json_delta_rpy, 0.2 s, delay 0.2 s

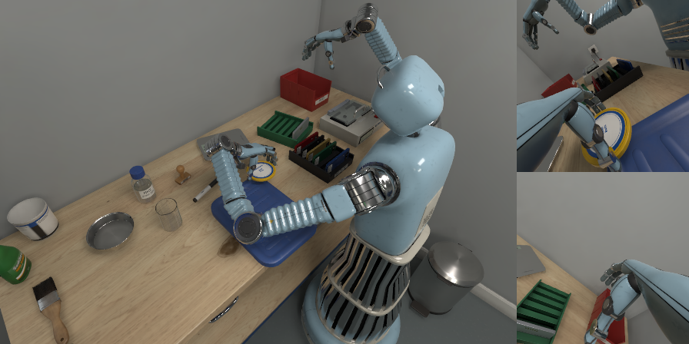R 549 -239 1247, 0 0 -100, 100 0 0, 108, tips 16 23 126, 25 155 127, 7 155 127, -11 156 122, -28 156 103. L 473 153 962, -11 1 -99, 0 100 1, 108, tips 16 -23 126, 25 -149 127, 7 -151 127, -11 -149 122, -28 -146 106. Camera -133 725 1736, 54 -49 -69, -69 -72 -2

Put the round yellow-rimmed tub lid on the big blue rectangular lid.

{"right": {"position": {"x": -0.1, "y": -0.2, "z": 0.0}}, "left": {"position": {"x": -33.2, "y": 32.4, "z": -1.0}, "grip": 0.89}}
